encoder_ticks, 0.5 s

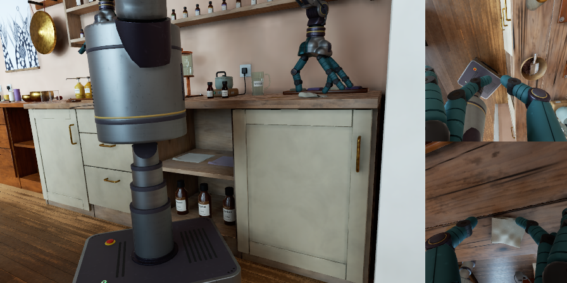R joints -26 75 -24 61 10 52 71, 819 84 944, -2 7 -100, 51 -86 -7, 105, tips 0 -67 232, 37 165 206, 0 67 235, -37 159 211. L joints -6 15 -129 133 34 44 73, -119 602 1176, 0 1 -100, 79 61 0, 22, tips 0 27 232, 37 -160 210, 0 -24 234, -37 -164 207. Torso joints 241. Camera -14 -1203 992, 24 95 -20, 97 -25 -5
1751,2899,1780,2745,2165,2638,2859,105,0,-67,232,37,165,206,0,67,235,-37,159,211,1978,2223,578,3557,2431,2548,2883,22,0,27,232,37,-160,210,0,-24,234,-37,-164,207,241

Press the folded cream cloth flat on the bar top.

1741,2874,1775,2758,2160,2657,2862,104,0,-67,232,37,166,206,0,65,235,-37,165,205,1978,2223,578,3557,2431,2548,2883,22,0,26,232,37,-165,205,0,-23,234,-37,-163,207,241
